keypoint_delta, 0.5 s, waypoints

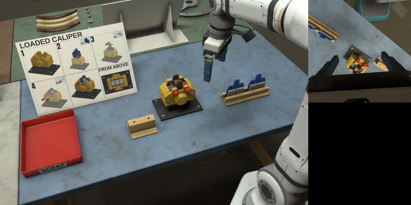R 174 568 733, 0 100 0, -52 0 -85, 110. Base. Camera 1661, -3 70 71, 100 4 0

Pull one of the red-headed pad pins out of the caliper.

R502500500501500498499500500 B514497557
